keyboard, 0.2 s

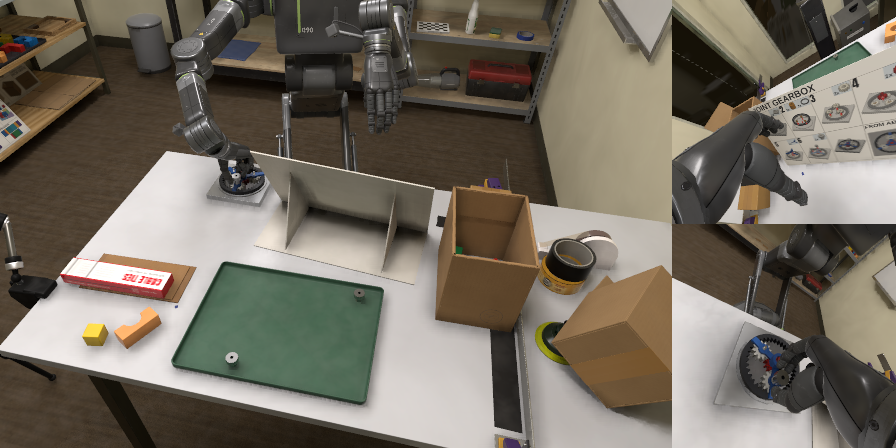R -266 805 1076, 1 100 0, 48 0 88, 28, tips 15 25 124, 24 68 125, 6 68 125, -10 40 66, -21 39 60. L 94 566 1003, 0 100 0, -9 0 100, 96, tips 15 12 123, 21 -106 124, 4 -106 125, -13 -107 122, -28 -104 102. Base. Camera 871, 1 67 74, 100 -2 0

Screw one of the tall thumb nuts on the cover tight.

R> r1 x5 thumb 0 3 0 index 0 -3 0 middle 1 -3 0
